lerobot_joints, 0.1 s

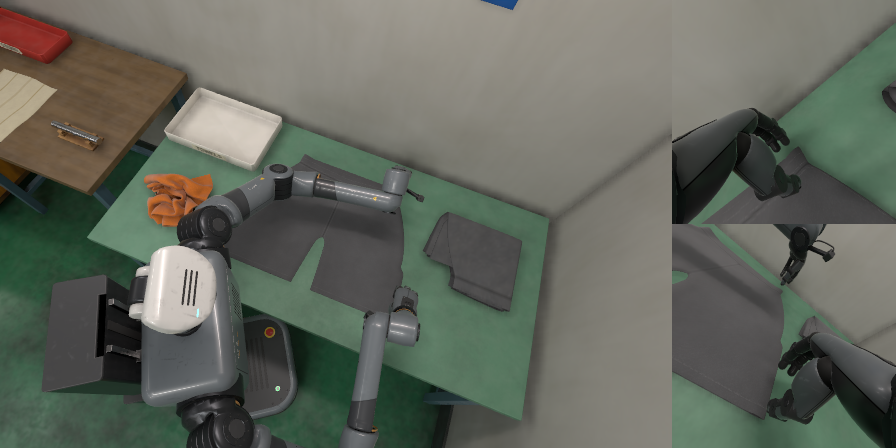R joints 47 41 -52 110 54 -64 15, 561 4 77, 0 0 -100, 60 80 1, 47, tips 17 15 123, 26 78 125, 6 78 125, -15 78 121. L joints 43 49 -38 77 27 -85 80, 692 400 71, 0 0 -100, -60 -80 0, 47, tips 17 -15 123, 26 -78 125, 6 -78 125, -15 -79 121. Torso joints 604. Base. Camera 250 -194 1162, 16 41 -90, 97 -22 8
{"right_j1.pos": 46.9, "right_j2.pos": 41.3, "right_j3.pos": -51.9, "right_j4.pos": 110.0, "right_j5.pos": 53.9, "right_j6.pos": -63.6, "right_j7.pos": 15.1, "right_grip.pos": 48, "right_thumb_x.pos": 16.9, "right_thumb_y.pos": 15.2, "right_thumb_z.pos": 123.4, "right_index_x.pos": 26.4, "right_index_y.pos": 77.9, "right_index_z.pos": 124.5, "right_middle_x.pos": 5.6, "right_middle_y.pos": 78.5, "right_middle_z.pos": 124.7, "right_ring_x.pos": -15.4, "right_ring_y.pos": 78.1, "right_ring_z.pos": 121.2, "left_j1.pos": 43.4, "left_j2.pos": 48.8, "left_j3.pos": -38.2, "left_j4.pos": 77.2, "left_j5.pos": 26.6, "left_j6.pos": -84.9, "left_j7.pos": 79.7, "left_grip.pos": 48, "left_thumb_x.pos": 17.0, "left_thumb_y.pos": -15.1, "left_thumb_z.pos": 123.1, "left_index_x.pos": 26.4, "left_index_y.pos": -78.0, "left_index_z.pos": 124.5, "left_middle_x.pos": 5.6, "left_middle_y.pos": -78.4, "left_middle_z.pos": 124.7, "left_ring_x.pos": -15.4, "left_ring_y.pos": -78.6, "left_ring_z.pos": 121.1, "t1.pos": 604.3, "forward.pos": 0.0, "left.pos": 0.0, "turn_left.pos": 0.0}

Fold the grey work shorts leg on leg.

{"right_j1.pos": 46.3, "right_j2.pos": 40.6, "right_j3.pos": -52.9, "right_j4.pos": 108.5, "right_j5.pos": 54.4, "right_j6.pos": -61.9, "right_j7.pos": 12.4, "right_grip.pos": 48, "right_thumb_x.pos": 17.0, "right_thumb_y.pos": 15.1, "right_thumb_z.pos": 123.1, "right_index_x.pos": 26.2, "right_index_y.pos": 77.8, "right_index_z.pos": 124.3, "right_middle_x.pos": 5.6, "right_middle_y.pos": 78.3, "right_middle_z.pos": 125.2, "right_ring_x.pos": -15.6, "right_ring_y.pos": 77.9, "right_ring_z.pos": 121.2, "left_j1.pos": 43.3, "left_j2.pos": 47.7, "left_j3.pos": -38.8, "left_j4.pos": 75.3, "left_j5.pos": 25.6, "left_j6.pos": -84.4, "left_j7.pos": 81.1, "left_grip.pos": 48, "left_thumb_x.pos": 17.2, "left_thumb_y.pos": -15.1, "left_thumb_z.pos": 123.1, "left_index_x.pos": 26.2, "left_index_y.pos": -77.9, "left_index_z.pos": 124.3, "left_middle_x.pos": 5.6, "left_middle_y.pos": -78.2, "left_middle_z.pos": 125.2, "left_ring_x.pos": -15.8, "left_ring_y.pos": -78.2, "left_ring_z.pos": 121.1, "t1.pos": 604.3, "forward.pos": 0.0, "left.pos": 0.0, "turn_left.pos": 0.0}
